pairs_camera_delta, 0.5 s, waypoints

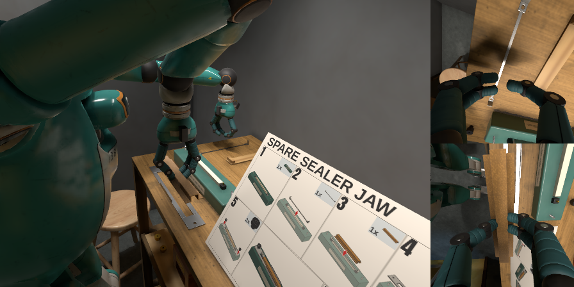R -91 71 641, -5 91 42, 87 -17 46, 13, tips 0 -15 145, 12 14 145, -12 14 145. L 33 -30 1077, -5 91 42, 70 33 -64, 12, tips 0 15 129, 12 -14 131, -12 -14 131. Base. Camera 486, 5 -91 -42

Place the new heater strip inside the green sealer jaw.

R: position x=+0 y=+0 z=+0 grip=-13 thumb thumb_x=+0 thumb_y=+36 thumb_z=-23 index index_x=+0 index_y=-25 index_z=-12 middle middle_x=+0 middle_y=-25 middle_z=-12 | L: position x=+8 y=+18 z=+17 rotation rx=-0.6 ry=+13.7 rz=+5.9 grip=+1 thumb thumb_x=+0 thumb_y=+0 thumb_z=+0 index index_x=+0 index_y=+1 index_z=+0 middle middle_x=+0 middle_y=+0 middle_z=+0 | base forward=+0 left=+0 turn_left=+0.0
